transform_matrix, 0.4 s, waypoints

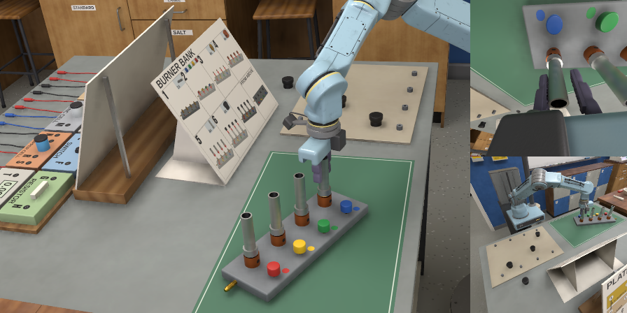R 500 386 109, 0 0 -100, 26 97 0, 31. Base. Camera 257 1522 860, 31 -80 -52, -95 -30 -11
matrix: -0.967 0.256 0.000 0.500 0.256 0.967 0.001 0.386 0.000 0.001 -1.000 0.109; gripper: 0.031
base: 0.000 0.000 0.000

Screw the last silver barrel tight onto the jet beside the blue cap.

matrix: -0.970 0.244 0.000 0.500 0.244 0.970 0.001 0.386 0.001 0.001 -1.000 0.109; gripper: 0.012
